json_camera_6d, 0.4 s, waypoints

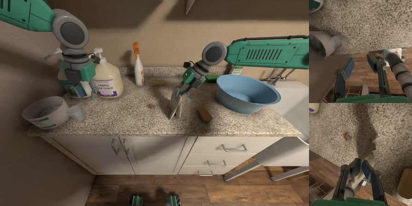R 116 -40 505, -43 62 66, 90 28 32, 4. L -263 -29 407, -21 72 66, 98 15 14, 34. Base. Head 0 42. Camera 1338, 0 -74 -67
{"right": {"position": [0.116, -0.040, 0.505], "rotation": [-0.015, -0.738, 0.675, 0.904, 0.279, 0.325], "gripper": 0.004}, "left": {"position": [-0.263, -0.029, 0.407], "rotation": [0.003, -0.671, 0.741, 0.979, 0.155, 0.136], "gripper": 0.034}, "base": [0.000, 0.000, 0.000], "head": [0.001, 0.733]}

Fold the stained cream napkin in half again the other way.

{"right": {"position": [0.068, -0.027, 0.512], "rotation": [-0.018, -0.739, 0.674, 0.916, 0.258, 0.308], "gripper": 0.006}, "left": {"position": [-0.263, -0.029, 0.407], "rotation": [0.003, -0.671, 0.741, 0.978, 0.155, 0.137], "gripper": 0.034}, "base": [0.000, 0.000, 0.000], "head": [0.000, 0.733]}
